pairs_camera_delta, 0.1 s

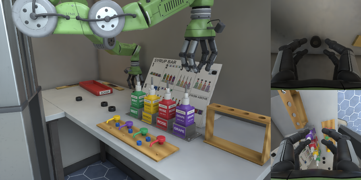R 203 -74 699, 3 96 27, -88 15 -45, 32, tips 18 -24 146, 18 24 146, -18 24 146, -18 -24 147. L 0 -18 1468, 2 96 26, -65 -18 73, 47, tips 18 32 147, 18 -31 147, -18 -31 147, -18 31 146. Base. Camera 1220, -3 -96 -27

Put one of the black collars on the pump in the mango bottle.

R: position x=+0 y=+0 z=+0 grip=+1 thumb thumb_x=+0 thumb_y=+0 thumb_z=+0 index index_x=+0 index_y=+1 index_z=+0 middle middle_x=+0 middle_y=+0 middle_z=+0 ring ring_x=+0 ring_y=+0 ring_z=+0 | L: position x=+1 y=+22 z=+4 rotation rx=-0.3 ry=+2.6 rz=+0.5 grip=+1 thumb thumb_x=+0 thumb_y=-1 thumb_z=+0 index index_x=+0 index_y=+0 index_z=+0 middle middle_x=+0 middle_y=+0 middle_z=+0 ring ring_x=+0 ring_y=+0 ring_z=+0 | base forward=+0 left=+0 turn_left=+0.0
